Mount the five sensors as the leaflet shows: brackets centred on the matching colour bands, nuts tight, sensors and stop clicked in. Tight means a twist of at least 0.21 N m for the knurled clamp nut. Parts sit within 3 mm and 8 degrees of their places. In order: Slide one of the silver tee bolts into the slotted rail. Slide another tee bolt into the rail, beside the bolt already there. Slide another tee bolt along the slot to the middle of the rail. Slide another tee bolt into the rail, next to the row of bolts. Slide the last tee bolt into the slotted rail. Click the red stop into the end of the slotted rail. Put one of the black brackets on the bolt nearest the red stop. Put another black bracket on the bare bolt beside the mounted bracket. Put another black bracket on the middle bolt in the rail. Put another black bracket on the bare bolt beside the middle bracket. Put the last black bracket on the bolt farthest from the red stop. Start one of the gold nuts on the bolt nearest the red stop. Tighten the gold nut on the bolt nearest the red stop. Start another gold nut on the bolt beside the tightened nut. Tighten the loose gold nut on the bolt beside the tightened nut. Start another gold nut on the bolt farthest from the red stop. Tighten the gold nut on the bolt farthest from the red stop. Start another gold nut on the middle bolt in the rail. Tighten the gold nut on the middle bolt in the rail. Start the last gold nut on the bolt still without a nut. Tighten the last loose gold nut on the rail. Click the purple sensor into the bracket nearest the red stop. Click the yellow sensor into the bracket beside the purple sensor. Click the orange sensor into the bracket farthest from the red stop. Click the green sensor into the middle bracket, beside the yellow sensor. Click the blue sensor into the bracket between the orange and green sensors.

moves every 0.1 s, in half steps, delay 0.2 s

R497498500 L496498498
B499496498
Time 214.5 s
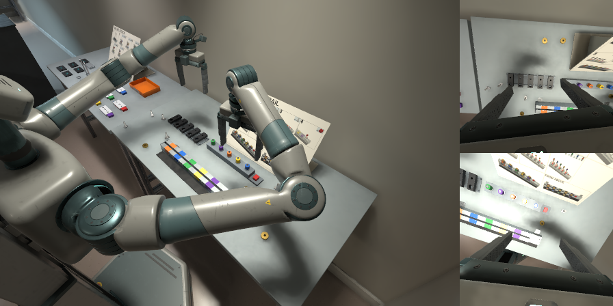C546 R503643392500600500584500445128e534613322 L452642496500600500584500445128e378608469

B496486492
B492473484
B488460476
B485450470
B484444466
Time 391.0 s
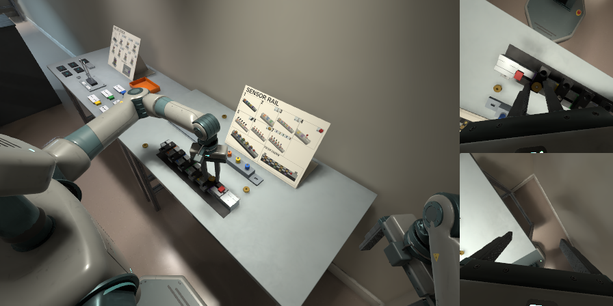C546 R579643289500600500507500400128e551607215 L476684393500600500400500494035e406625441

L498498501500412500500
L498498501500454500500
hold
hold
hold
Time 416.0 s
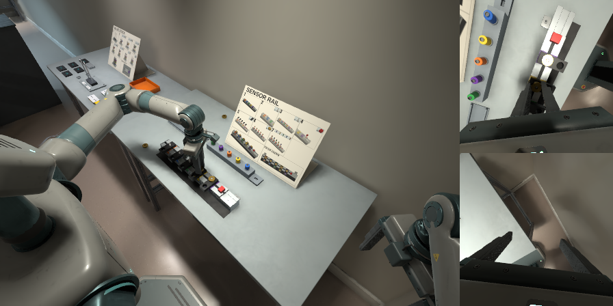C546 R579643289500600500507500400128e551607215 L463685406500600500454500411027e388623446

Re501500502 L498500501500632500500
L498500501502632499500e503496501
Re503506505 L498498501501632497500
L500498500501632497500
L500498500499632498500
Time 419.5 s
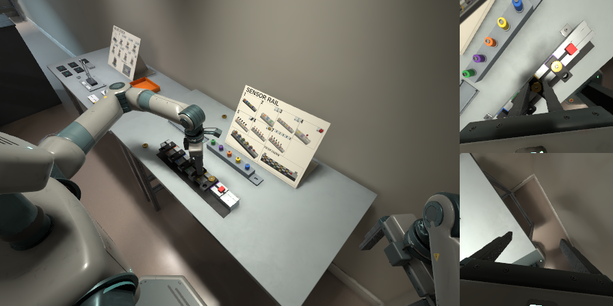C546 R579643289500600500507500400128e551607215 L463685406500600500529500404035e388622446

L497498499500368500500
L497498499498368501500
L497498499500368500500
L496498502500396500500e498500501
L496498502500442500500
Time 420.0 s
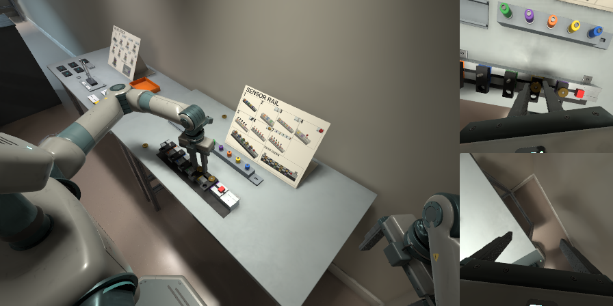C546 R579643289500600500507500400128e551607215 L463685406500600500597500477035e388624446

L497498499500478500500
hold
hold
L496498502499508498483
L496498502499546498500
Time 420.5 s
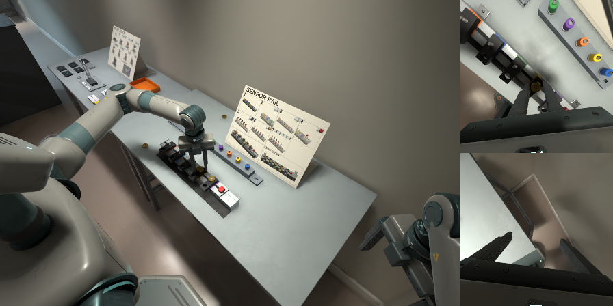C546 R579643289500600500507500400128e551607215 L463685406500600500599500513035e388623446

L496500502500590500500
L498500501500620500500
L498500501502630499500e504498500
Re503500505 L498500501502632499500
L498500501502632499500
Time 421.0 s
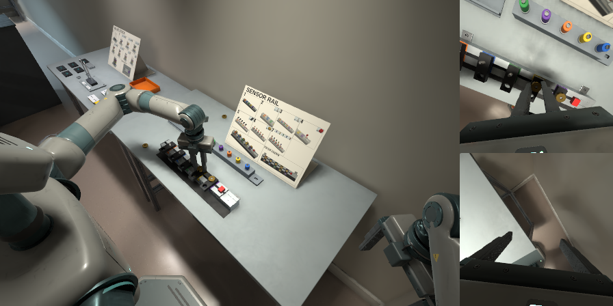C546 R579643289500600500507500400128e551607215 L463685407500600499591500460027e388623446

L497500499500632500500
L497500499500632500500
L498500501500632500500
L498500501502632499500
L498500501502632499500
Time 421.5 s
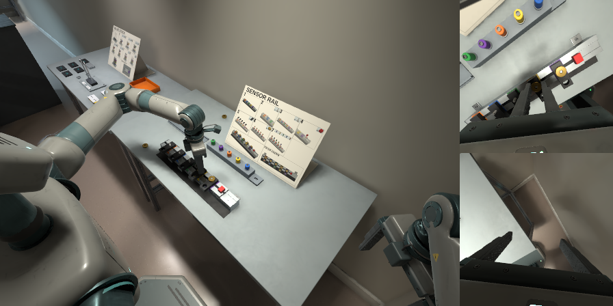C546 R579643289500600500507500400128e551607215 L463685406500600500512500401027e388623446

L498500501502632499500
L498500501502632499500
L498500501502630499500
L498500501501630497500e502496499
L500498500499632498500
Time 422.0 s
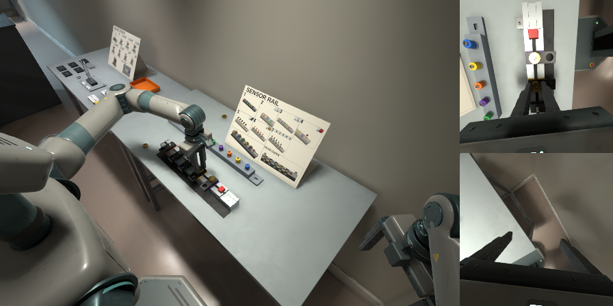C546 R579643289500600500507500400128e551607215 L463685406500600500421499438027e388623446

L500498500499632498500
L500498500501632497500
L498500501501632497500
L498500501501632497500
L498500501500632500500e498498501
